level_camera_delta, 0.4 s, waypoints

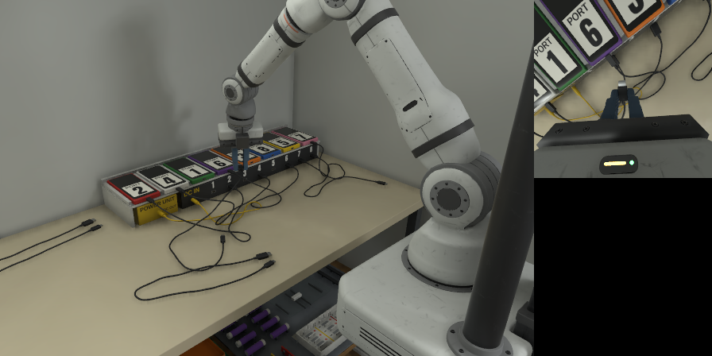R -71 486 1109, -3 99 17, 98 0 20, 15. Base. Camera 600, 0 43 90, 100 0 0

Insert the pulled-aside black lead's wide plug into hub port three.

R542519555500470500485
